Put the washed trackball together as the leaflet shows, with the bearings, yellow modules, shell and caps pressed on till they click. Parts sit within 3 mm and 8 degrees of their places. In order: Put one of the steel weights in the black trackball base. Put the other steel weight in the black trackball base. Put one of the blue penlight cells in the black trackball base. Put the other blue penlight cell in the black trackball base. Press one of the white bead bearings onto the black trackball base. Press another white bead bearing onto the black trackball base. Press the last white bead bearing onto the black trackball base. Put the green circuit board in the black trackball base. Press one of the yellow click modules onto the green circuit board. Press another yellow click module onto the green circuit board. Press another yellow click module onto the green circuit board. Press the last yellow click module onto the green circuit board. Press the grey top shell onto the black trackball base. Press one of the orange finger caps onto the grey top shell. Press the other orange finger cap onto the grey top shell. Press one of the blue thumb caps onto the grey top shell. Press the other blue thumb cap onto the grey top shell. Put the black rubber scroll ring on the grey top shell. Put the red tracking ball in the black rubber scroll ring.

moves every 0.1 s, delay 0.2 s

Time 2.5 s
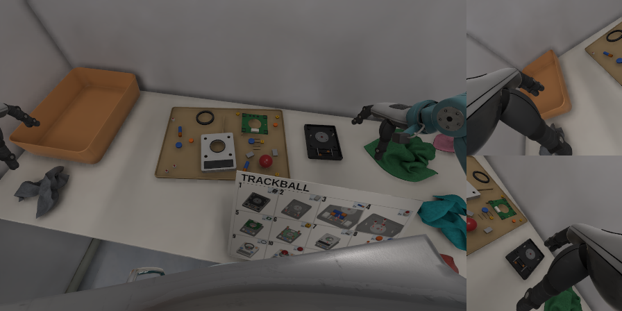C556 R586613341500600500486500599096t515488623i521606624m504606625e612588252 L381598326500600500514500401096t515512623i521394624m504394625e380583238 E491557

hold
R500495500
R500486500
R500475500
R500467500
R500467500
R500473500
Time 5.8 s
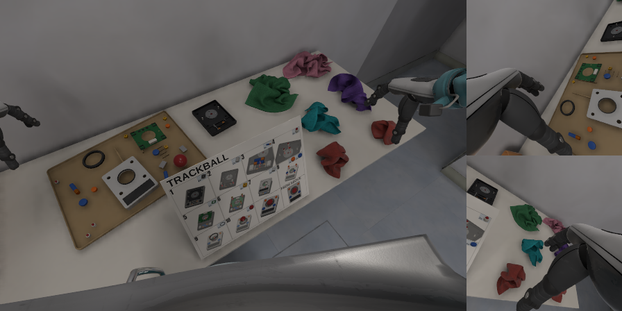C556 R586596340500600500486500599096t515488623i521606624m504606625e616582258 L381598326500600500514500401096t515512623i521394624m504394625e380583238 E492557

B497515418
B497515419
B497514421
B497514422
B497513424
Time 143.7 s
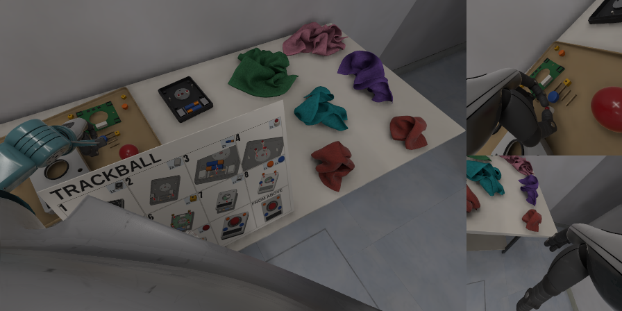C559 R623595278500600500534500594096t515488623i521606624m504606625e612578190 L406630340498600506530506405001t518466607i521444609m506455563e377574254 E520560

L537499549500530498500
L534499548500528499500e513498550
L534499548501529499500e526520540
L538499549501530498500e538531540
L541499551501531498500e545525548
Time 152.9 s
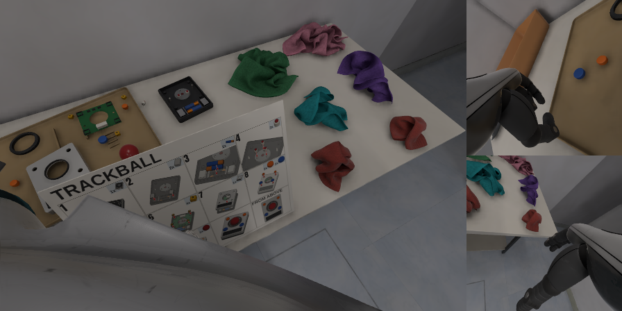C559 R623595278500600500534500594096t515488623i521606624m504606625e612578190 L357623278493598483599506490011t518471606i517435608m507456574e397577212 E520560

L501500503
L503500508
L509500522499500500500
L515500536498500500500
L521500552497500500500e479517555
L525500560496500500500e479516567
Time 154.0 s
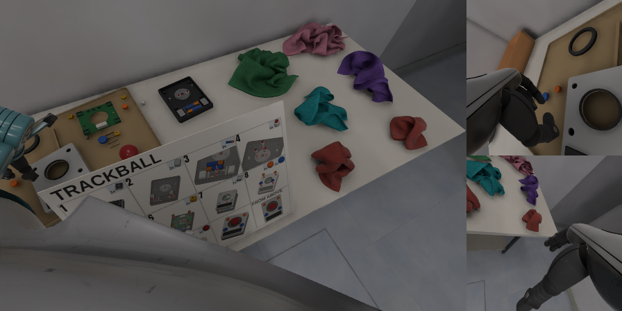C559 R623595278500600500534500594096t515488623i521606624m504606625e612578190 L370623310492597477599506490011t518471606i517435608m507456574e381580249 E520560

L517500535498500499500e487474550
L521499541498500499500e495478556
L522499542498500499500e504483556
L521499540498500499500e510488549
L520499536498500500500e514492544
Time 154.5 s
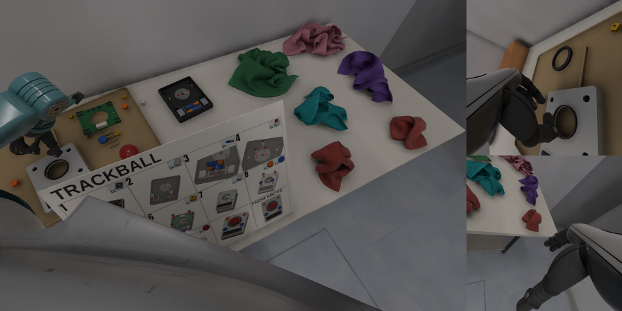C559 R623595278500600500534500594096t515488623i521606624m504606625e612577190 L379623327492596473599506490011t518471606i517435608m507456574e376567276 E520560

L520500535498501500500e517495540
L523500538498503499500e521497539
L526500541498506499500e526501538
L530499543498509500500e531503537
L534499545498513501500e536505535
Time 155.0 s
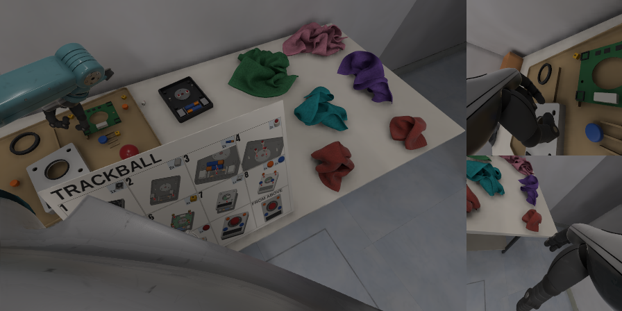C559 R623595278500600500534500594096t515488623i521606624m504606625e612578190 L390623347491595469599505487011t518471606i517435608m507456574e387565298 E520560

L537499546497517501500
L538502544497519501500
L538507542497519501500
L536515538497518501500
L531522532498516501500
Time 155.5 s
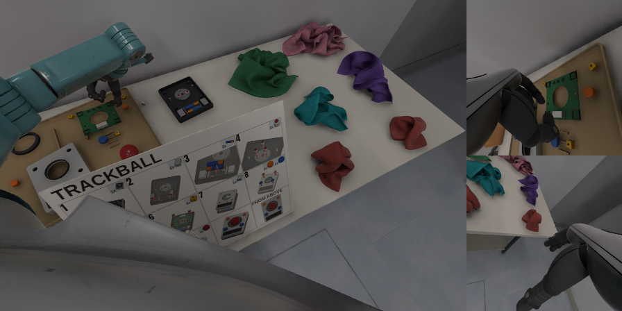C559 R623595278500600500534500594096t515488623i521606624m504606625e612578190 L408624371481592466592505461011t518471606i517435608m507456574e409568315 E520560

L523527523499512501500
L515525514500508501500
L508517506
L503510502501502500500
L500505500
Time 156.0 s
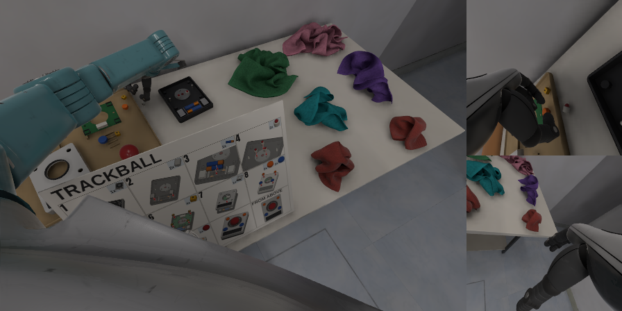C559 R623595278500600500534500594096t515488623i521606624m504606625e612578190 L421635384471590468581505442011t518471606i517435608m507456574e426571320 E520560

hold
hold
hold
L500502499500499499500
L500504499500497499500
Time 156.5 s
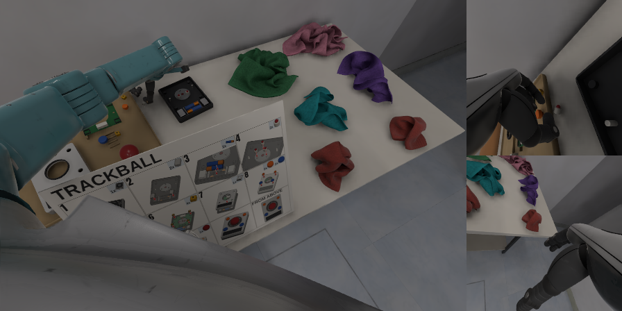C559 R623595278500600500534500594096t515488623i521606624m504606625e612578190 L421636384471591469580505441011t518471606i517435608m507456574e426572320 E520560

L500505499
L500505500
L500506500
L500506500
L500505500
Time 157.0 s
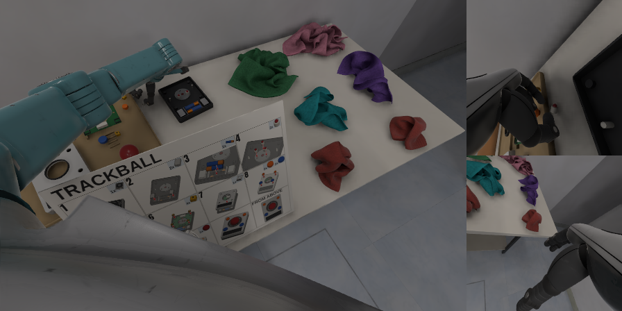C559 R623595278500600500534500594096t515488623i521606624m504606625e612578190 L421639384473591468582504443011t518471606i517435608m507456574e429572320 E520560

L500505500
L500506500
L500506500
L500504500
hold
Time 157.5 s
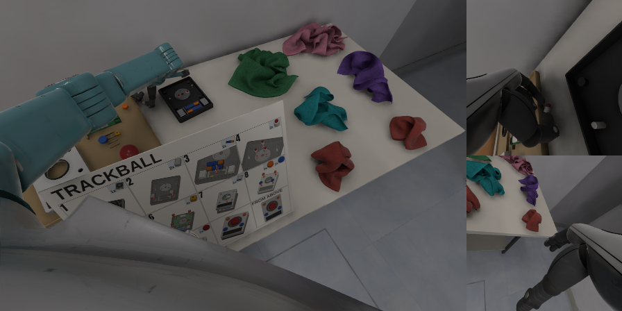C559 R623595278500600500534500594096t515488623i521606624m504606625e612578190 L421642384473591468582505443011t518471606i517435608m507456574e431573320 E520560

hold
Lt500499500i500502500
Lt500495500i501506500
hold
Li501506500
Lt500498500i501506500
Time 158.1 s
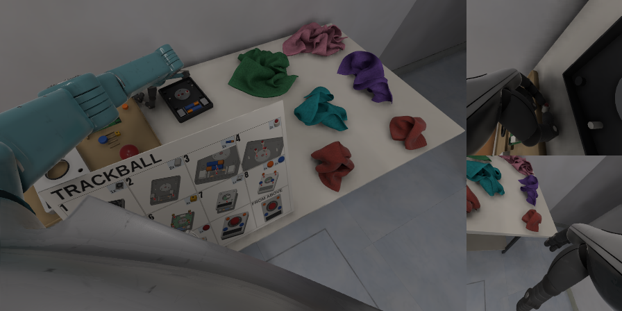C559 R623595278500600500534500594096t515488623i521606624m504606625e612578190 L421642384473591468582505443005t518468606i518439608m507456574e431573320 E520560

Li500503500
Lt500501499i500501498
Lt500499498i500502498m500500497
Lt501499498
Lt501497499i501504499m500500497
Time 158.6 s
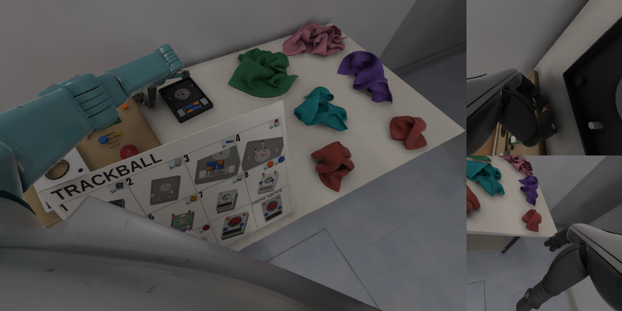C559 R623595278500600500534500594096t515488623i521606624m504606625e612578190 L421642384473591468582505443003t517467606i519443607m507456573e431573320 E520560

Lm500500497
Lm500500497
Lt500497499m500500497
Li500504498m500500497
L500498500m500500497
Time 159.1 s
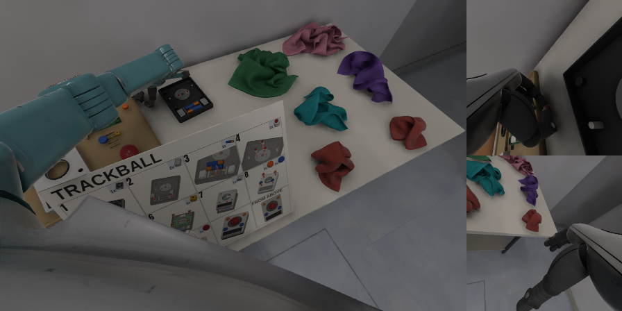C559 R623595278500600500534500594096t515488623i521606624m504606625e612578190 L421642384473591468582505443001t518466606i519444608m507456568e431573320 E520560

L500493500501501499500
L500485500504504497500
L499477499507508494500e453495490
L498473497509511492500e446491486
L497472497513516487500
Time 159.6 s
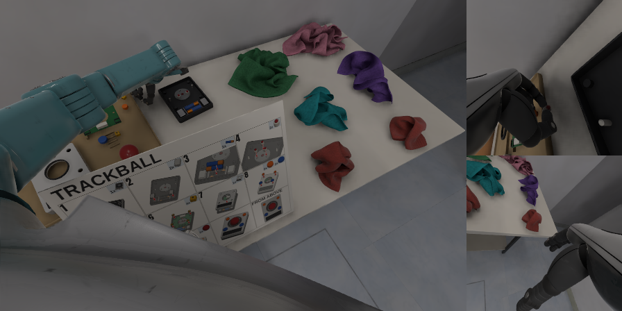C559 R623595278500600500534500594096t515488623i521606624m504606625e612578190 L421636384475594475578505438001t518466607i519444608m507456565e419572318 E520560

L497472497516521481500
L496474497518525478500
L496482497517526476500
L497491498513524476500
L498496499508517482500
